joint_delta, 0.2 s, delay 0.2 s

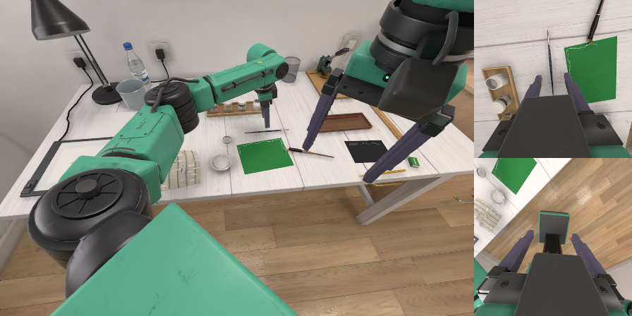R joints 128 18 -81 104 131 -99 93, 329 36 338, 0 0 -100, 0 -100 0, 80. L joints 74 42 -71 63 80 -82 -26, 597 301 72, 12 -13 -98, -71 -70 0, 46. Torso joints 680. Camera 111 48 553, 46 38 -80, 63 -78 0

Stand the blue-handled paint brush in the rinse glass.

L479484497469494525483500
